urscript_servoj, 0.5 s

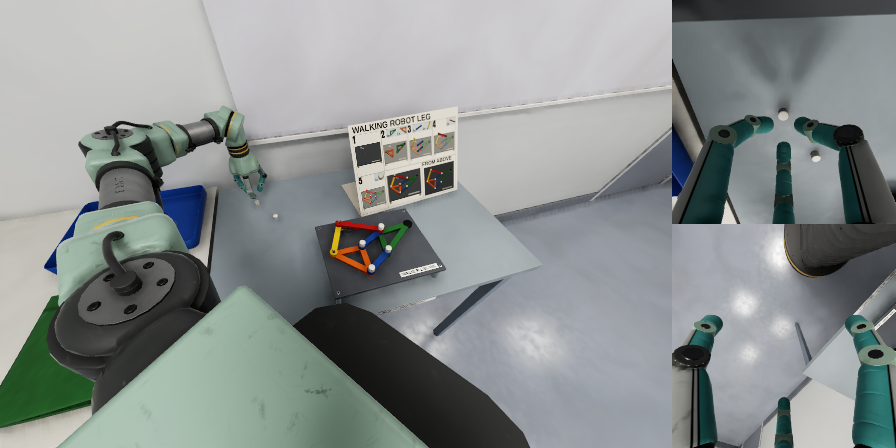R joints 116 59 -82 114 -122 144 128, 384 -302 349, 0 0 -100, 56 83 0, 142, tips 0 -82 147, 71 41 147, -71 41 147. L joints 80 79 -92 68 -115 94 -49, 398 656 64, 0 -1 -100, 99 -15 0, 29, tips 0 22 146, 19 -11 147, -19 -11 147. Torso joints 351. Base. Head 37 48. Camera 87 50 583, 52 40 -75, 61 -79 0
servoj([2.0214, 1.0239, -1.4280, 1.9831, -2.1226, 2.5202, 2.2284]) # right
rq_move(0) # right
set_thumb([0.000, -0.082, 0.147]) # right
set_index([0.071, 0.041, 0.147]) # right
set_middle([-0.071, 0.041, 0.147]) # right
servoj([1.3966, 1.3871, -1.6064, 1.1816, -2.0072, 1.6378, -0.8575]) # left
rq_move(204) # left
set_thumb([0.000, 0.022, 0.146]) # left
set_index([0.019, -0.011, 0.147]) # left
set_middle([-0.019, -0.011, 0.147]) # left
set_torso([0.351])
set_base([0.000, 0.000, 0.0000])
set_head([0.6522, 0.8448])

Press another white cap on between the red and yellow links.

servoj([2.0222, 1.0236, -1.4285, 1.9828, -2.1227, 2.5208, 2.2283]) # right
servoj([1.3841, 1.3807, -1.6233, 1.1686, -1.9842, 1.5956, -0.8467]) # left
set_thumb([0.000, 0.022, 0.147]) # left
set_index([0.019, -0.012, 0.147]) # left
set_middle([-0.019, -0.012, 0.147]) # left
set_base([0.000, 0.000, 0.0003])
